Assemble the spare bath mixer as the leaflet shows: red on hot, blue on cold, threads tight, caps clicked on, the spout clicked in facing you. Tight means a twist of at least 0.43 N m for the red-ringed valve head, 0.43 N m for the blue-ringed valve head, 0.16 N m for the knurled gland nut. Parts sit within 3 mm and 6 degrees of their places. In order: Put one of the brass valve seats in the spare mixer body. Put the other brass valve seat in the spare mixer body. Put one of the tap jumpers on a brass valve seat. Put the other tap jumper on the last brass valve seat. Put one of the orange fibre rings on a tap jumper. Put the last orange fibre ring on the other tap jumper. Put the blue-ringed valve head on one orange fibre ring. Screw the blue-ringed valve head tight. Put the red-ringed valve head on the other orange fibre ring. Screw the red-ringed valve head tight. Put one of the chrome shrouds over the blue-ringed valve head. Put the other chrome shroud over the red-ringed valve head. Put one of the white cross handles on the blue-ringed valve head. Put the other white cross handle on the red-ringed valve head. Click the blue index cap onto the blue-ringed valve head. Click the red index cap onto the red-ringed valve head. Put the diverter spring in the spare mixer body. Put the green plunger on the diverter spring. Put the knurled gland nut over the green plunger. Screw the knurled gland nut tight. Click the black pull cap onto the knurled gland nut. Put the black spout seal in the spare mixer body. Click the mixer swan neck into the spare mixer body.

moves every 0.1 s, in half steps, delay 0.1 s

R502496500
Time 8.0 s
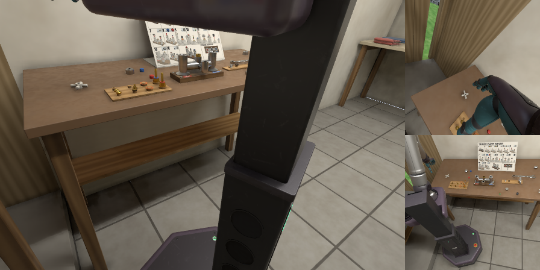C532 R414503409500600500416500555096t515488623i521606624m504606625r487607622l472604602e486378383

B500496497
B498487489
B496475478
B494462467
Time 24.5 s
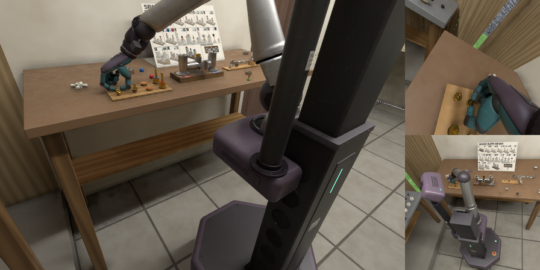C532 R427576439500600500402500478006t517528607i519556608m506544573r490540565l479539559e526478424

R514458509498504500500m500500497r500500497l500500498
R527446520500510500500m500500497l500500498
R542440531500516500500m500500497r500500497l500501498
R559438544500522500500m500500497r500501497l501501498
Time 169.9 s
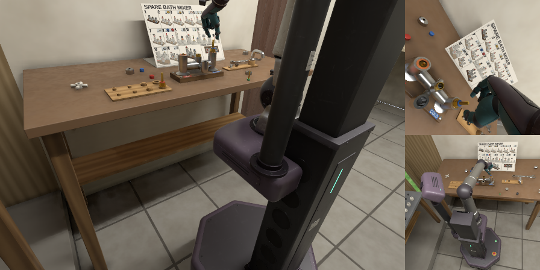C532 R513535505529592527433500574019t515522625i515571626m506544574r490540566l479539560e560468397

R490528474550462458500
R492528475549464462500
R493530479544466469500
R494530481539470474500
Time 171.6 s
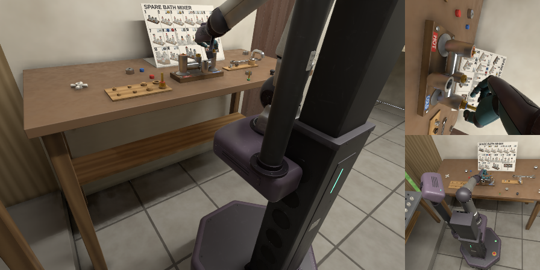C532 R511545502540550577411500546019t515522625i515571626m506544574r490540566l479539560e563468392

R517514531
R516510523500502500500
R509506514
hold
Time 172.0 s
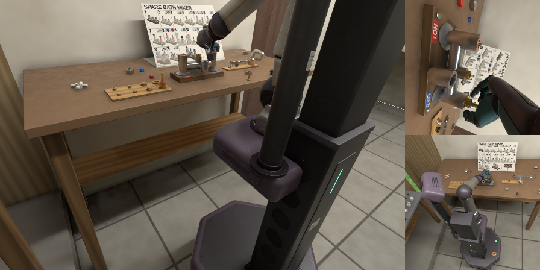C532 R513548507542550576412500548019t515522625i515571626m506544574r490540566l479539560e560468397

hold
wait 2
Rt500506500i500495500
hold
Ri500495500
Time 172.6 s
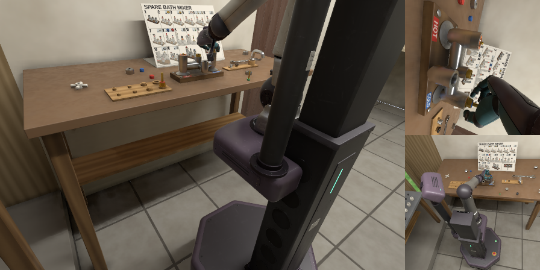C532 R513548507542550576412500548018t515523625i515570626m506544574r490540566l479539560e559468398

Rt500505500i500494500
Rt500505500i500494500
Ri500494500
Rt500506498i501493498
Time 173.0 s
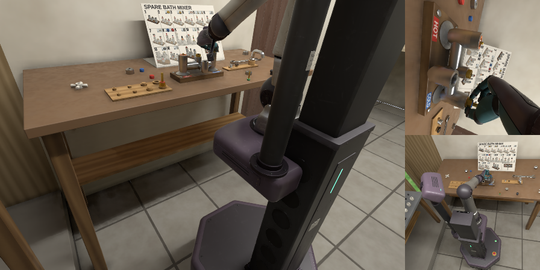C532 R513548507542550576412500548008t515530625i516563626m506544574r490540566l479539560e559468398

Rt502520493i504479492m500500497r500500498l500500498
Rt503526489i505474488r500500497
Rt502525490m500500497l501500497
Rt503530487i505470485m500500497r500500497l501501497
Rt502525490i505475489m500500497r500500497
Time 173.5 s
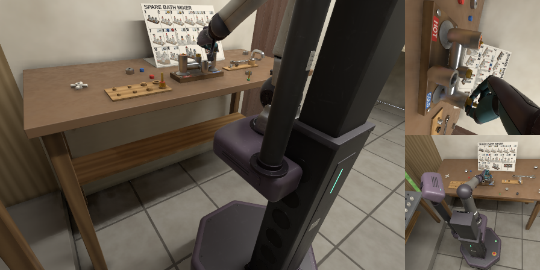C532 R513548507542550576412500548004t516533624i515560625m506544572r490540563l479539558e559468398

Rm500500497l500500498
Rm500500497r500500497l500500498
R500494500500504500500m500500497l500500498
R499494502500516500500
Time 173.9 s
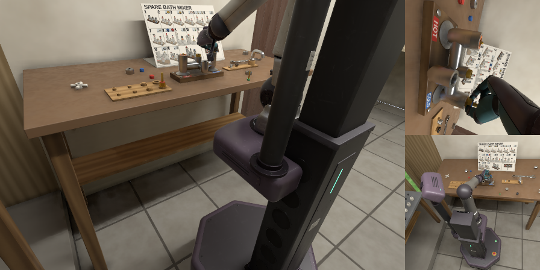C532 R513548507542550576412500548004t515533624i515560625m506544568r490540560l479540554e559468398

R497494503500530500500m500500497r500501498l500501498
R497494505500540500500
R497494505500546500500t503528489i505473488m500500497r500501498l500501498
R497494505500546500500t503529488m500501498r500501498
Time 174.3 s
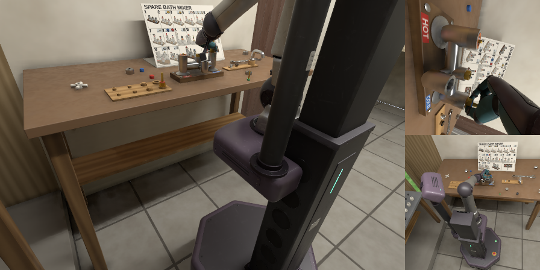C532 R513548508553550569421500561005t515532624i516559625m506544565r490541557l478541552e557468401

R497496505500546500500l500501499
R499496502500544500500t504527489i504478490r499501499
R499496502500542500500t504528489r499502500
R500494502500538498500t506531487i505476489
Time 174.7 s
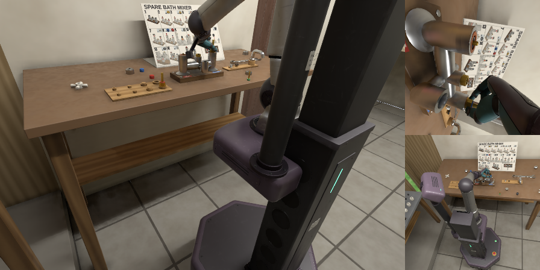C532 R513548508567550554438500578006t514531624i516558625m506545563r490542556l478542551e551469408

R500496500500534498500t507536484i506471486r500501500
R502496500500530498500t508541479i507467482
R502496500500526500500t508545475i508463478
R502496500500522500500t510549470i510459473
